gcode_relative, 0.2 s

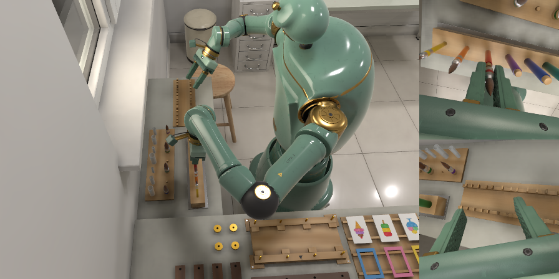R 480 -184 876, 57 34 -75, 34 -92 -16, 66. L 488 201 886, 11 0 -99, 0 -100 0, 12. Base. Camera 483 788 1809, -4 -58 -81, -100 7 0

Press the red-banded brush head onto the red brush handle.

T2 G91 G1 X0.4 Y-0.1 Z-11.0 A0.0 B0.0 C0.0 S0.0
